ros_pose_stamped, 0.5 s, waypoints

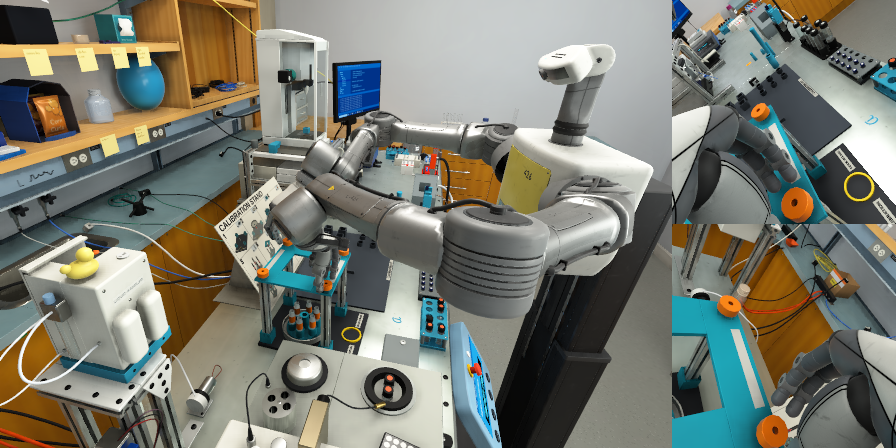R 696 -22 245, 0 -2 -100, 85 52 -1, 40, tips 14 23 134, 26 79 135, 7 79 136, -11 43 70. L 579 166 243, -1 2 -100, 24 97 2, 40, tips 14 -23 134, 26 -79 135, 7 -79 135, -11 -44 69. Base. Camera 528 829 731, 4 -89 -46, -100 -6 3
right_pose: {position: {x: 0.6962, y: -0.0218, z: 0.2451}, orientation: {x: 0.489, y: 0.872, z: -0.008, w: 0.005}}
right_gripper: {position: 0.0396}
right_thumb: {thumb_x: 0.0140, thumb_y: 0.0229, thumb_z: 0.1341}
right_index: {index_x: 0.0259, index_y: 0.0789, index_z: 0.1351}
right_middle: {middle_x: 0.0071, middle_y: 0.0786, middle_z: 0.1358}
right_ring: {ring_x: -0.0108, ring_y: 0.0432, ring_z: 0.0703}
left_pose: {position: {x: 0.5793, y: 0.1664, z: 0.2428}, orientation: {x: -0.119, y: -0.993, z: -0.009, w: 0.004}}
left_gripper: {position: 0.0397}
left_thumb: {thumb_x: 0.0141, thumb_y: -0.0230, thumb_z: 0.1339}
left_index: {index_x: 0.0261, index_y: -0.0786, index_z: 0.1352}
left_middle: {middle_x: 0.0065, middle_y: -0.0793, middle_z: 0.1352}
left_ring: {ring_x: -0.0107, ring_y: -0.0437, ring_z: 0.0694}
base: {forward: 0.0000, left: 0.0000, turn_left: 0.000}

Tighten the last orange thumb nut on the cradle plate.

right_pose: {position: {x: 0.6986, y: -0.0232, z: 0.2472}, orientation: {x: 0.121, y: 0.993, z: 0.001, w: 0.001}}
right_thumb: {thumb_x: 0.0141, thumb_y: 0.0228, thumb_z: 0.1342}
right_index: {index_x: 0.0259, index_y: 0.0790, index_z: 0.1351}
right_middle: {middle_x: 0.0071, middle_y: 0.0787, middle_z: 0.1358}
right_ring: {ring_x: -0.0109, ring_y: 0.0431, ring_z: 0.0707}
left_pose: {position: {x: 0.5782, y: 0.1672, z: 0.2429}, orientation: {x: 0.284, y: -0.959, z: -0.001, w: 0.000}}
left_gripper: {position: 0.0395}
left_thumb: {thumb_x: 0.0138, thumb_y: -0.0228, thumb_z: 0.1339}
left_middle: {middle_x: 0.0065, middle_y: -0.0793, middle_z: 0.1353}
left_ring: {ring_x: -0.0108, ring_y: -0.0437, ring_z: 0.0707}
base: {forward: 0.0003, left: 0.0000, turn_left: 0.000}
